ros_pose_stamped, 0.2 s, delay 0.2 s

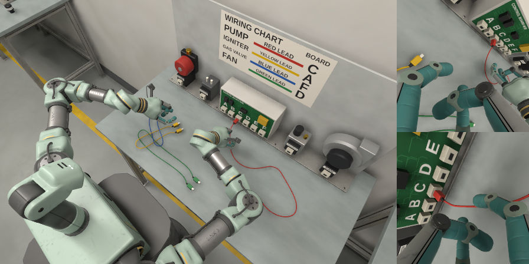R 646 0 948, 74 -3 -67, -67 1 -74, 36, tips 0 28 102, 22 12 146, -21 12 146. L 518 231 1029, 68 -30 -67, 61 -27 75, 36, tips 0 -29 102, 21 -12 147, -21 -12 147. Base. Camera 163 -315 1896, 35 39 -85, 71 -71 -3
right_pose: {position: {x: 0.6457, y: 0.0000, z: 0.9480}, orientation: {x: -0.639, y: 0.654, z: -0.294, w: 0.276}}
right_gripper: {position: 0.0358}
right_thumb: {thumb_x: 0.0000, thumb_y: 0.0281, thumb_z: 0.1023}
right_index: {index_x: 0.0220, index_y: 0.0119, index_z: 0.1462}
right_middle: {middle_x: -0.0214, middle_y: 0.0122, middle_z: 0.1464}
left_pose: {position: {x: 0.5180, y: 0.2312, z: 1.0294}, orientation: {x: 0.763, y: 0.500, z: 0.223, w: 0.343}}
left_gripper: {position: 0.0357}
left_thumb: {thumb_x: 0.0000, thumb_y: -0.0286, thumb_z: 0.1024}
left_index: {index_x: 0.0212, index_y: -0.0121, index_z: 0.1469}
left_middle: {middle_x: -0.0213, middle_y: -0.0122, middle_z: 0.1470}
base: {forward: 0.0000, left: 0.0000, turn_left: 0.000}

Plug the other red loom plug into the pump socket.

right_pose: {position: {x: 0.5820, y: -0.1155, z: 0.9667}, orientation: {x: -0.425, y: 0.817, z: -0.344, w: 0.181}}
right_thumb: {thumb_x: 0.0000, thumb_y: 0.0281, thumb_z: 0.1017}
right_index: {index_x: 0.0222, index_y: 0.0122, index_z: 0.1462}
right_middle: {middle_x: -0.0211, middle_y: 0.0121, middle_z: 0.1463}
left_pose: {position: {x: 0.5016, y: 0.2321, z: 1.0721}, orientation: {x: 0.799, y: 0.435, z: 0.187, w: 0.371}}
left_gripper: {position: 0.0356}
left_thumb: {thumb_x: 0.0000, thumb_y: -0.0285, thumb_z: 0.1016}
left_index: {index_x: 0.0217, index_y: -0.0119, index_z: 0.1471}
left_middle: {middle_x: -0.0209, middle_y: -0.0117, middle_z: 0.1473}
base: {forward: 0.0002, left: 0.0000, turn_left: 0.000}
